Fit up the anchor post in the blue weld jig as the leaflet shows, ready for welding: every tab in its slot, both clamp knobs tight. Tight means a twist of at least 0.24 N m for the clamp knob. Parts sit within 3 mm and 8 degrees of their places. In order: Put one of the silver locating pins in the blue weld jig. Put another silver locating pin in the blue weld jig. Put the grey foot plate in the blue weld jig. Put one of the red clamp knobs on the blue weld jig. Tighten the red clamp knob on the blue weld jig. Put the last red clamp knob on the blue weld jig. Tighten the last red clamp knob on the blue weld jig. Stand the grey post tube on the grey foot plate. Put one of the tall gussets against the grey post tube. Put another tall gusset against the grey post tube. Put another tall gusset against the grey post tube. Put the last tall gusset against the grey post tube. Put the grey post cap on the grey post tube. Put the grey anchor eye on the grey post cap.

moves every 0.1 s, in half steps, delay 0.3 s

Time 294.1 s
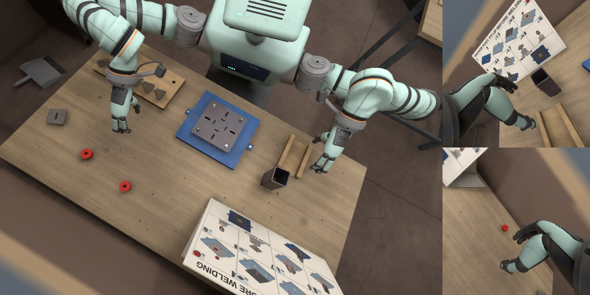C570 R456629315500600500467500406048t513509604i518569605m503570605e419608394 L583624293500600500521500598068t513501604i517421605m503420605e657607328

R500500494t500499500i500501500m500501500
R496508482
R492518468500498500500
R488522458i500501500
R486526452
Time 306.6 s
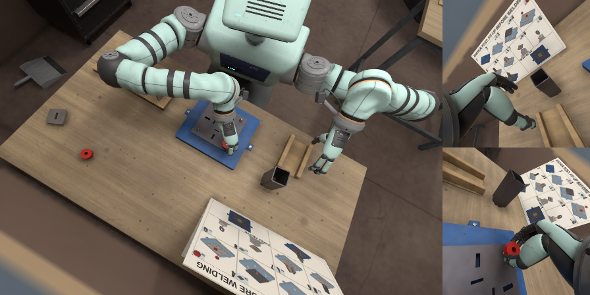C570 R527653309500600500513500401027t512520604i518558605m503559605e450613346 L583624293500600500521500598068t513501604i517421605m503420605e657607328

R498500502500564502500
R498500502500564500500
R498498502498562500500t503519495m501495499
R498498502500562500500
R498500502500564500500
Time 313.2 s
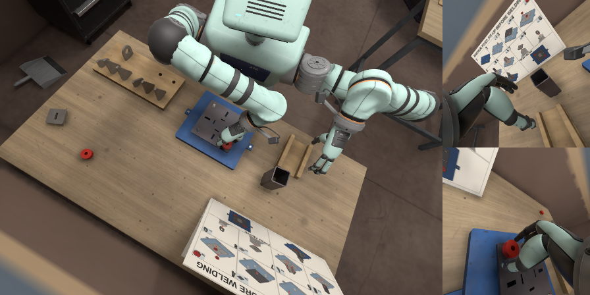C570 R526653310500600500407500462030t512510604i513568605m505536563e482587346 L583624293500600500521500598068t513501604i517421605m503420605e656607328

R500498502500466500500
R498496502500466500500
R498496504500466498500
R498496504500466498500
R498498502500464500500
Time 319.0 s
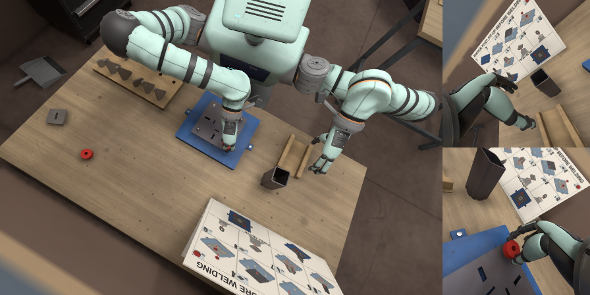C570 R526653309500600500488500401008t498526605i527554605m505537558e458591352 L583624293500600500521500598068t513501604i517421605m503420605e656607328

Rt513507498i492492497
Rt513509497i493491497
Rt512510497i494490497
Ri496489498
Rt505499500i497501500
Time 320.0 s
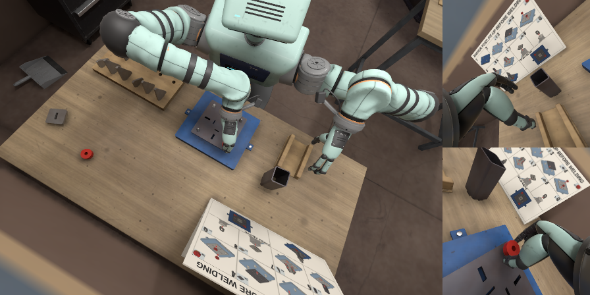C570 R526653310500600500488500401023t514516604i512565606m505537558e458591352 L583624293500600500521500598068t513501604i517421605m503420605e657607328

Rt484509499i515492500
Rt493510499i507491499
Rt503511500i499490499
Rt508512500i493488498
Rt510507500i494491498
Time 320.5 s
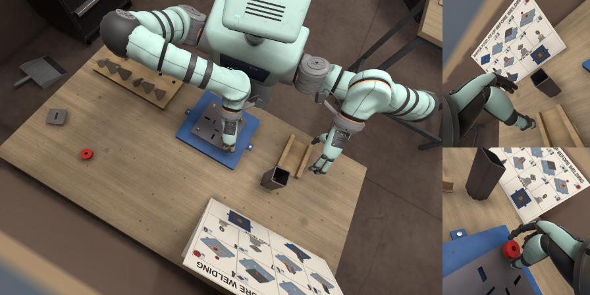C570 R526653309500600500488500401012t494523604i530557606m505537558e458591352 L583624293500600500521500598068t513501604i517421605m503420605e656607328

Ri494492498
Rt510506500i494493498
Rt511506499i493493497
Rt512506499i492494497
Rt513507498i492493497
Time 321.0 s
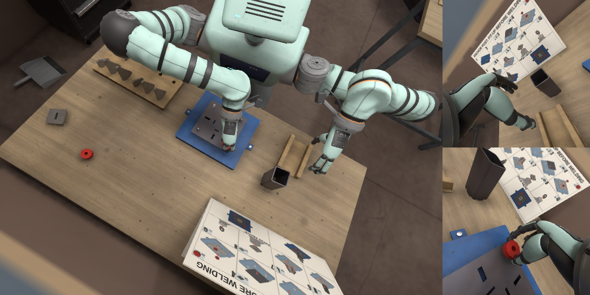C570 R526653309500600500488500401008t498525604i527555606m505537558e458591352 L583624293500600500521500598068t513501604i517421605m503420605e656607328

Rt513508497i492492497
Rt512509497i492491497
Rt510511497i494490498
Rt506500500i496500500
Rt503497500i498503500
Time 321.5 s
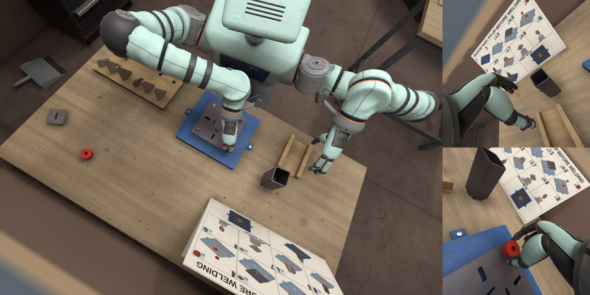C570 R526654309500600500488500401016t509520604i516560605m505537558e458591352 L583624293500600500521500598068t513501604i517421605m503420605e656607328

Rt502495500i499504500
Rt498496500i502503500
Rt490499500i509500500
Rt483504500i515496500
Rt482508499i516492500
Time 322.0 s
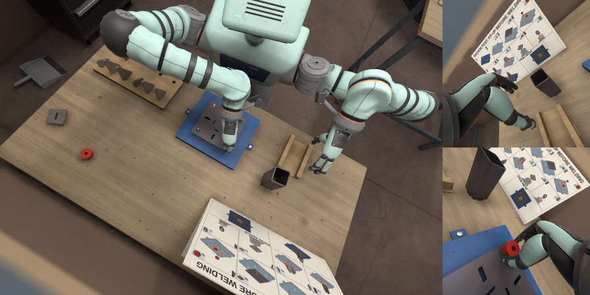C570 R526653309500600500488500401024t513515605i513565606m505537558e458591352 L583624293500600500521500598068t513501604i517421605m503420605e656607328

Rt489509499i510492500
Rt499510500i502490499
Rt506512500i495489498
Rt509512500i493489498
Rt509507500i494492498
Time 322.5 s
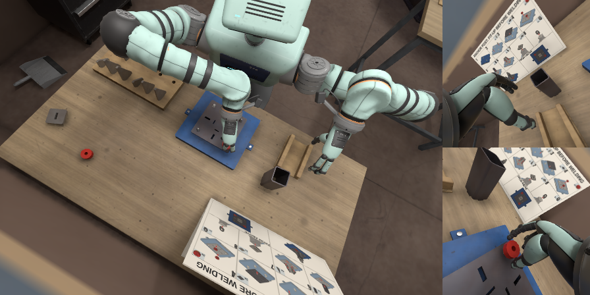C570 R526653309500600500488500401008t496525604i529554605m505537558e458591352 L583624293500600500521500598068t513501604i517421605m503420605e656607328

Rt510506500i494493498
Rt511505499i494493497
Rt512506499i493493497
Rt512506498i492493497
Rt512507497i491493497
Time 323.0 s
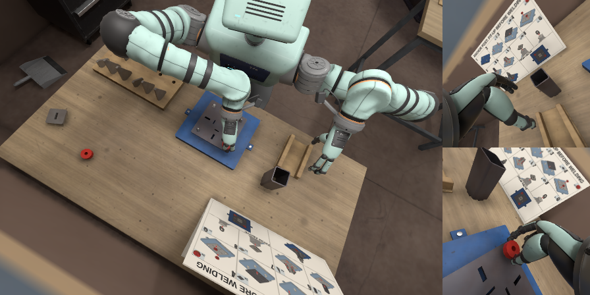C570 R526653309500600500488500401009t499525605i526555606m505537558e458591352 L583624293500600500521500598068t513501604i517421605m503420605e656607328

Rt512509497i492491497
Rt511510497i494490497
Ri497489498
Rt504498500i497502500
Rt502495500i498505500
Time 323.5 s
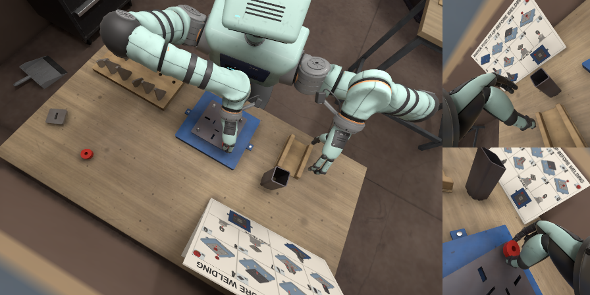C570 R526654309500600500488500401017t510520604i514560605m505537558e458591352 L583624293500600500521500598068t513501604i517421605m503420605e656607328

Rt500495500i499504500
Rt494497500i506502500
Rt486502500i513498500
Rt482507500i518493500
Rt486509499i513492500
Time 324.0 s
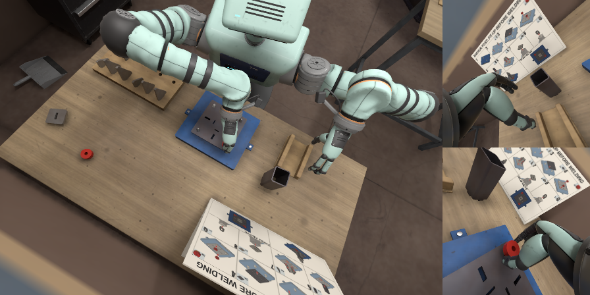C570 R526653310500600500488500401023t512515604i513565605m505537558e458591352 L583624293500600500521500598068t513501604i517421605m503420605e656607328

Rt495510499i505491499
Rt504511500i497490499
Rt508512500i493488498
Rt509507500i494492498
Rt509506500
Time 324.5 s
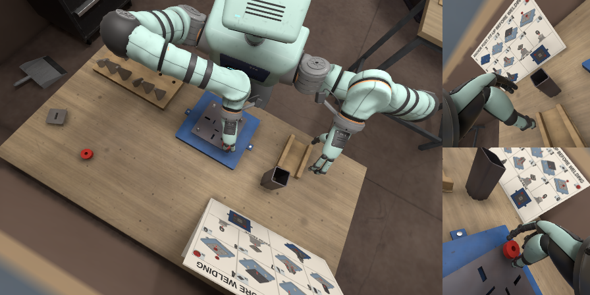C570 R526653309500600500488500401008t496526604i529554605m505537558e458591352 L583624293500600500521500598068t513501604i517421605m503420605e656607328

Rt510506500i494493498
Rt511506499i493493497
Rt512506498i492493497
Rt513507498i492493497
Rt513508497i492492497
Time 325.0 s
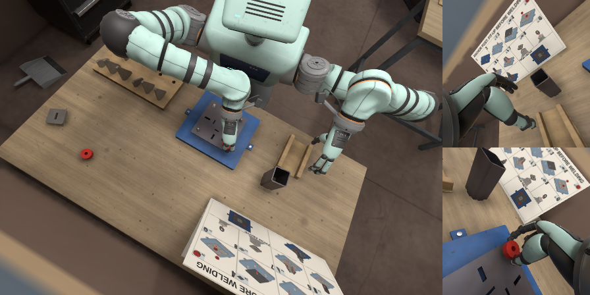C570 R526653309500600500488500401010t500524605i525556606m505537558e458591352 L583624293500600500521500598068t513501604i517421605m503420605e656607328

Rt512510497i493491497
Ri495490498
Rt504499500i496501500
Rt502496500i498503500
Rt501495500i499504500
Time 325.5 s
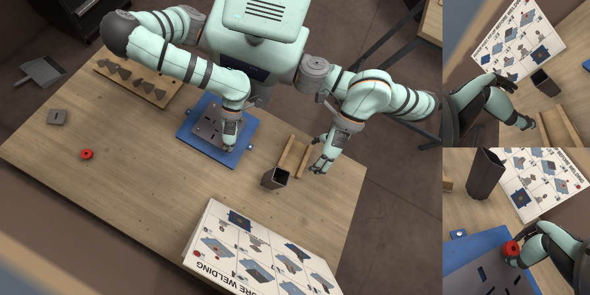C570 R526654309500600500488500401017t512520604i513560605m505537558e458591352 L583624293500600500521500598068t513501604i517421605m503420605e656607328

Rt497496500i503503500
Rt489500500i510500500
R498498502t483505500i516495500
Rt483509499i515492500
Rt491509500i509492500
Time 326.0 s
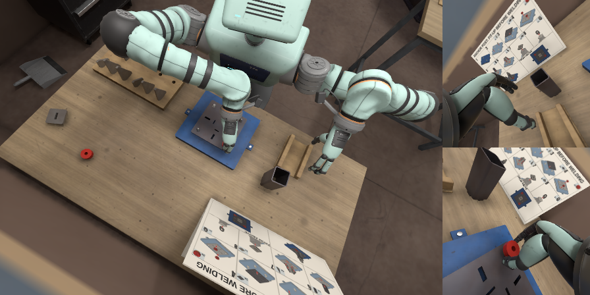C570 R526653309500600500488500401023t510515605i515565606m505537558e458591352 L583624293500600500521500598068t513501604i517421605m503420605e656607328

Rt500511500i500490499
Rt508512500i495489498
Rt509511499i493489497
Rt510507500i494492498
R500498502t510506500i494493498
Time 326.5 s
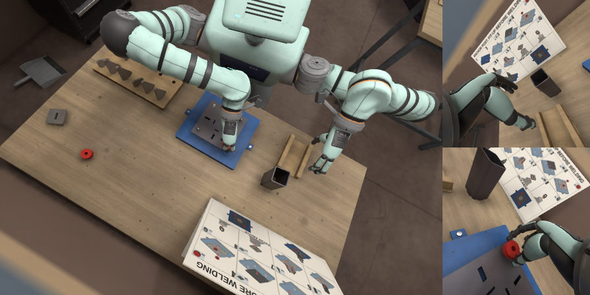C570 R526654309500600500488500401007t496526604i529554605m505537558e458591352 L583624293500600500521500598068t513501604i517421605m503420605e656607328

Rt511505499i493493497
Rt511506498i492493497
Rt512507498i491493497
Rt512508498i492492498
Rt512509498i493491498
